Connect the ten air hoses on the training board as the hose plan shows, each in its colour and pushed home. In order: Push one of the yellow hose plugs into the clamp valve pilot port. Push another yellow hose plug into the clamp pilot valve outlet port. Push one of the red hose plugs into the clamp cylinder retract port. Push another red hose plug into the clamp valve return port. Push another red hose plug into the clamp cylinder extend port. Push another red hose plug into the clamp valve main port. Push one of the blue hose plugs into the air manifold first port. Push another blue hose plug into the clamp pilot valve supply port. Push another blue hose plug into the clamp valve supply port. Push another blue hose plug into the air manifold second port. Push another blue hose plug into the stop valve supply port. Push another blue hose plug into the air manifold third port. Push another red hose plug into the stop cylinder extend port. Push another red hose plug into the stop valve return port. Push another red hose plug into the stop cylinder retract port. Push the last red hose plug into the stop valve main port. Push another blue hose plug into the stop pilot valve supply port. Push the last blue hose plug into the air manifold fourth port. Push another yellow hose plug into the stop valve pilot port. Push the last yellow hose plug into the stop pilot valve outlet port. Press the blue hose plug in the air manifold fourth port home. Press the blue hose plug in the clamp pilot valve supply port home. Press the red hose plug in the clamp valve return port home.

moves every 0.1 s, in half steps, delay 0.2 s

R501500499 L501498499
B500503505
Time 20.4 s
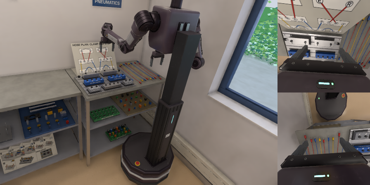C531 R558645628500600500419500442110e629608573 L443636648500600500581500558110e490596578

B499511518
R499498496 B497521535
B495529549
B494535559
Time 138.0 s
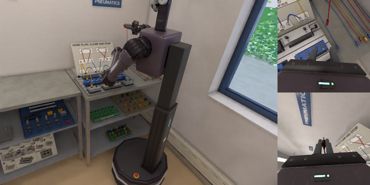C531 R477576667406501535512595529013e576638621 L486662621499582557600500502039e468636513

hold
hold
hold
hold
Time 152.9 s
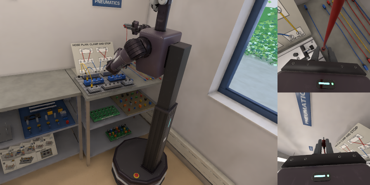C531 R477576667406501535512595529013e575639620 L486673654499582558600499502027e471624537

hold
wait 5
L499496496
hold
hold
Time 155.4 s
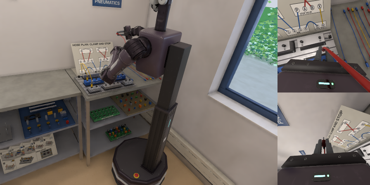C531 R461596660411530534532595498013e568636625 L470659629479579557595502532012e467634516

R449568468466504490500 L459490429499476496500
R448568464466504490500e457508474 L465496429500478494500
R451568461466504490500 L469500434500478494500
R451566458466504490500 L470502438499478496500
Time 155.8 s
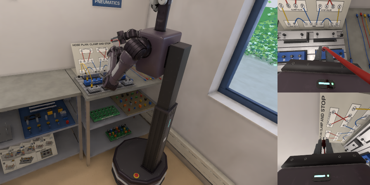C531 R449612654415546527539588473013e559637623 L461655613470579554587499549012e473641506

R452562457466506490500 L473506444499478496500
R455558454468506489500 L474510445499480496500
R458554449468504489500e452502471 L474510445497480497500
R459550443468506489500 L474508445497480497500
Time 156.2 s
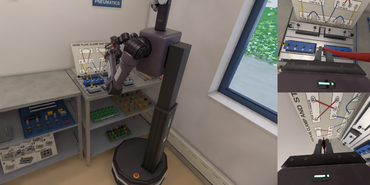C531 R438626646420558516544574450013e549638618 L454655600465580548577496563012e479644498

R455548439468506486500 L475506449497482497500
R450544440470506485500 L478506452497482500500
R450544440470508485500 L479504454497480500500
R452546441471508483500 L479502454497480500500
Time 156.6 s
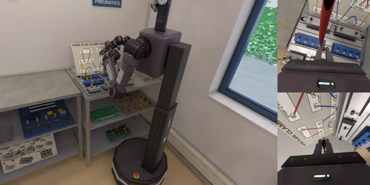C531 R427638635427568503548555431013e539638611 L448658588461582541567495574012e485647492

R454544441471508483500 L481500455499482501500e508500488
R457544444471508483500 L482496457497482503500
R460542444472510482500 L482496460497482503500
R467536446474510480500 L483496464498482504500
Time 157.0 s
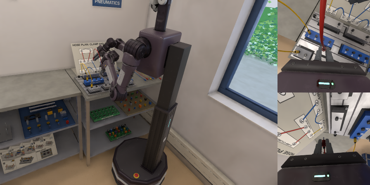C531 R415649623436576490549531419013e527633606 L443658579455583534556496583012e487647487

R477528454475508482500 L486496470498484504500
R483522464479508486500 L491498476500486503500
R488526473488506492500 L494498481499492501500
R491532481 L496496487
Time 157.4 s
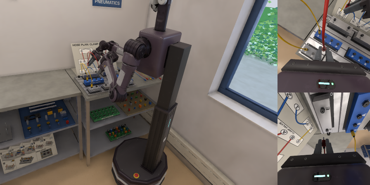C531 R407658612446581478546506411013e518627602 L439658571449582526545499590012e486647483

R495532488500500500500
R502526496500500500500
hold
R503502500
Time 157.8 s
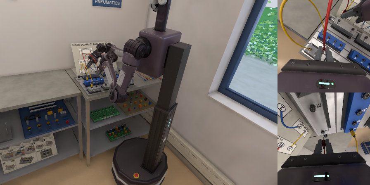C531 R404665607449582475544500410013e516626601 L438657568448582524541499591012e487647482

hold
R503498500
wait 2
R504498502 L503498500
R506498503 L504498502
hold
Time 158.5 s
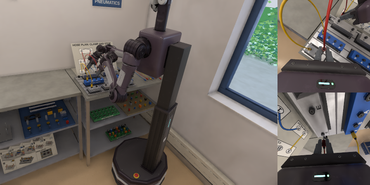C531 R404667607449582475544500410013e517626602 L438657568448582524541500591012e487647482

hold
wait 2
R501504499
R499508499
R499508499
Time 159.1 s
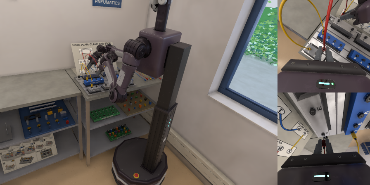C531 R404667608449582475544500410013e517626602 L438657568448582524541500591012e487647482

R500506497
R502506496
R501506499
R503504500
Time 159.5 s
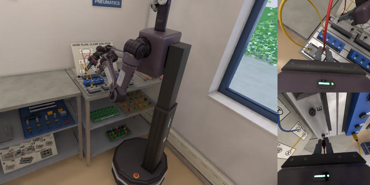C531 R403669607449582475544500410013e517626602 L438657568448582524541500591012e487647482

R504504499
R504506499
R504508499
R504510499
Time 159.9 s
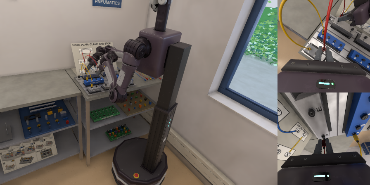C531 R403670607448582475543500410013e517626602 L438657568448582524541500591012e487647482

R504508499
R504510499
R504510499
R504510499
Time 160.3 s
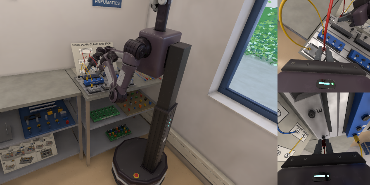C531 R403671607448582475543500410013e517626602 L438657568448582524541500591012e487647482

R503498500500500500500
R504498499
hold
hold
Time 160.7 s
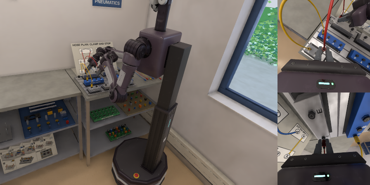C531 R403672607448581475544500410013e517626602 L438657568448582524541500591012e487647482

hold
hold
R504498499500500497500
R506502497
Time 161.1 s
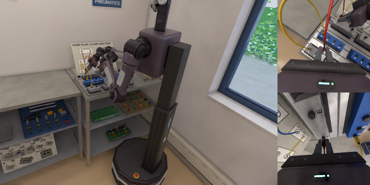C531 R403672607448582475543500410013e517627602 L438657568448582524541500591012e487647482

R506506497
R506510497
R506514497
R504518499
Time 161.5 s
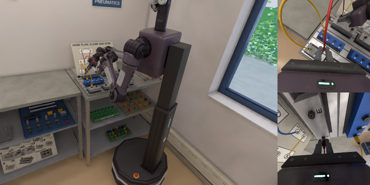C531 R403672607448582475543500410013e517626602 L438657568448582524541500591012e487647482

R504518499
R504520499
R506518497
R506518497
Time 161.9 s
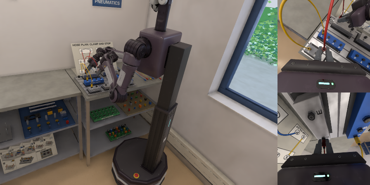C531 R403673607448581475543500410013e517626603 L438657568448582524541500591012e487647482

R504520499
R504524499
R504526499
R500500500500500500500
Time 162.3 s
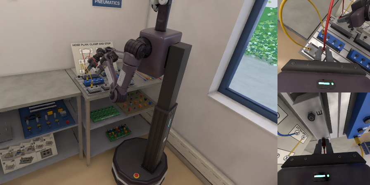C531 R403673607447581475543500410013e517626603 L438657568448582524541500591012e487647482

R501500499500500497500
hold
hold
hold
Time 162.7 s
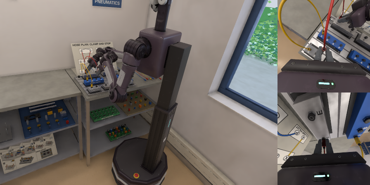C531 R403673607448582474544500410013e517626603 L438658568448582524541500591012e487647482

hold
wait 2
R503500497
R503498497
R503496497
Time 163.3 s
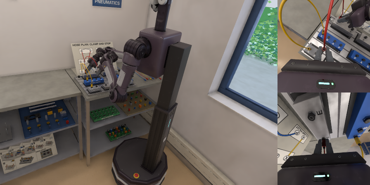C531 R403673607448582475544500410013e517626603 L438657568448582524541500591012e487647482

R503494497
R504492499
hold
R504490499500500500500
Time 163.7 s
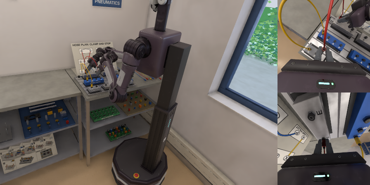C531 R403673607448582475543500410013e517626602 L438657568448582524541500591012e487647482

R503488497
R504496499
hold
hold
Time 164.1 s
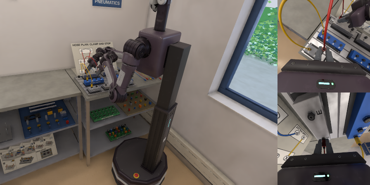C531 R403673607449582475543500410013e517626602 L438657568448582524541500591012e487647482

hold
hold
hold
R504496499500500500515
R504496499500500500509
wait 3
R504498499
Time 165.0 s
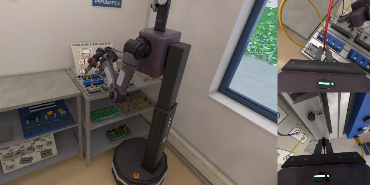C531 R403673607448582476543500410013e517626602 L438657568448582524541500591012e487647482

hold
R507490502
R515478505
R524458511
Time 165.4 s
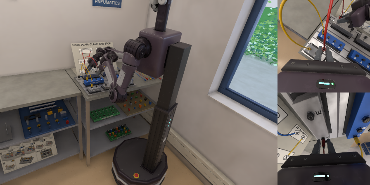C531 R403673607448582475543500410022e517626602 L438657568448582524541500591012e487647482

R529440514
R532436520501496504500
R531442525505490512500
R530452530511486517500
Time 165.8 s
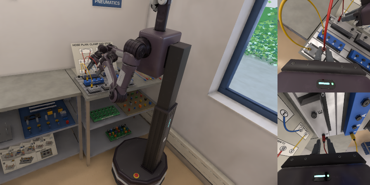C531 R407664609448582475543500410022e519628601 L438657568448582524541500591012e487647482

R528466531516482523500
R527474532517482525500
R528474537519482526500
R529476541520480525500 L499500501
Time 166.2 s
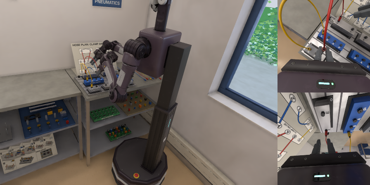C531 R414654615440577476551513415022e523631602 L438657568448582524541500591012e487647482

R532482544523482522500 L494500505500498500500
R533484545525482521500 L490502509500496500500
R538486544526482520500e539514519 L487504512
R542486546528484518500 L484502515500498500500
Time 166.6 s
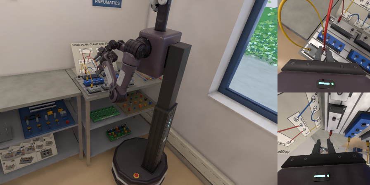C531 R420649624430568479558536427022e531635607 L437658569448582524541500591012e486647483

R543486547529486517500 L484504518500496500500
R547488552530486515500 L482504519
R551492553532486511500 L481506520501496501500
R556496555532486508500e546504520 L479506522
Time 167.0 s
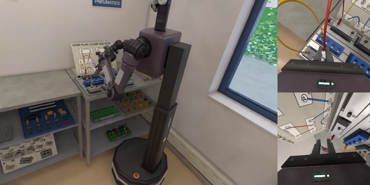C531 R429646634423562484559559445022e541639611 L433659573447582522538500592012e482646486

R557500559534488507500 L479504519500496500500
R557504562535488506500 L482504516
R560506562535490503500 L485504516500498500500
R561508561535490500500e547500516 L485506514500496500500
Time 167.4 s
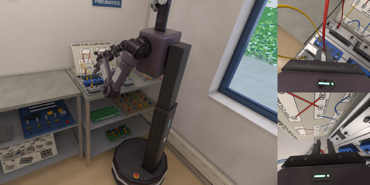C531 R441646646420560491559574468022e552640616 L429660577446582521536500593012e475643489

R560512559537492499500 L488506511
R556516558536492497500 L491510508
R557516556536492494500 L494514505
R556514558537492493500 L494518505
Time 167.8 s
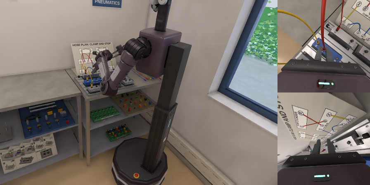C531 R455648660420560502560580494022e565640620 L425662581446582519533500594012e471642491

R554516559536494492500e542492507 L497522506500498500500
R554520559534494490500 L494522503
R553522560534494490500 L494516500
R551522559536494489500 L496508498
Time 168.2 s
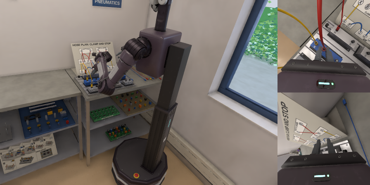C531 R467653673423562514564575519022e576638622 L424666583446582519533500594012e466639490

R549524556535496487500
R546522556533496486500e528488504
R544518554535496485500
R543516556535496485500
